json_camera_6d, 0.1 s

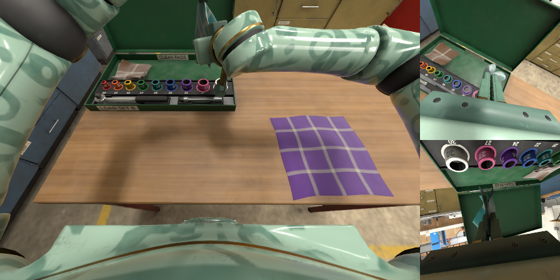R -4 -259 391, -27 -54 80, -95 27 -13, 4. L -15 -338 325, -22 -30 93, 95 -27 14, 4. Base. Head 0 60. Camera 385, 0 -50 -87
{"right": {"position": [-0.004, -0.259, 0.391], "rotation": [0.147, 0.795, 0.588, -0.952, 0.275, -0.133], "gripper": 0.004}, "left": {"position": [-0.015, -0.338, 0.325], "rotation": [-0.207, -0.917, -0.341, 0.953, -0.268, 0.142], "gripper": 0.004}, "base": [0.000, 0.000, 0.000], "head": [-0.001, 1.051]}

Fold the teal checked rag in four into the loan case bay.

{"right": {"position": [0.001, -0.259, 0.391], "rotation": [0.248, 0.836, 0.490, -0.928, 0.350, -0.127], "gripper": 0.000}, "left": {"position": [-0.019, -0.344, 0.336], "rotation": [-0.309, -0.923, -0.229, 0.929, -0.344, 0.135], "gripper": 0.000}, "base": [0.000, 0.000, 0.000], "head": [-0.001, 1.051]}
